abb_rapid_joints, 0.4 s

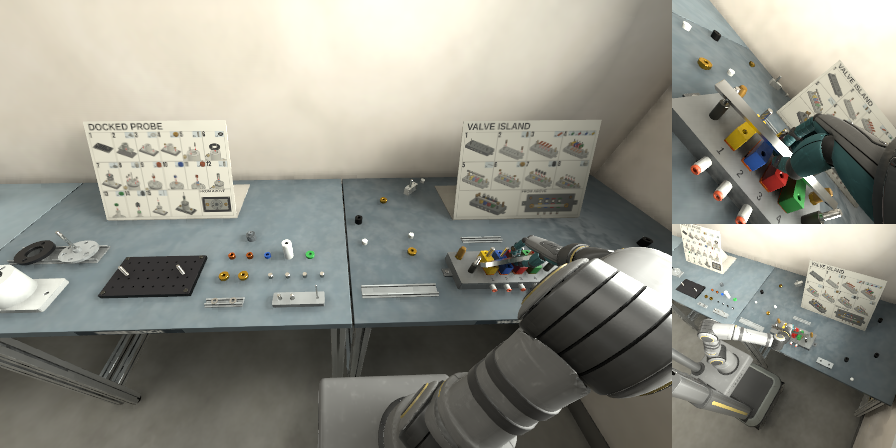R joints 51 11 -12 108 61 58 -103, 376 -299 68, 22 3 -97, 97 12 23, 0, tips 12 36 103, 18 47 104, 4 45 104. Torso joints 425. Base. Camera 22 155 551, 72 -2 -69, -3 -100 0
MoveAbsJ [51.0,11.2,-12.2,107.6,61.1,58.5,-102.9], vmax, fine, tool0;
g_MoveTo 0.0;
Set_thumb [12.3,36.3,102.8];
Set_index [17.7,46.7,104.1];
Set_middle [3.5,45.4,103.7];
Set_torso [425.1];
Set_base [0.0,0.0,0.0];

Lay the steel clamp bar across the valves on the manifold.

MoveAbsJ [51.0,11.2,-12.2,107.6,61.0,58.5,-102.8], vmax, fine, tool0;
g_MoveTo 9.3;
Set_thumb [12.2,27.6,102.8];
Set_index [17.8,54.2,103.8];
Set_middle [3.5,53.6,103.9];
Set_base [0.0,0.1,0.0];
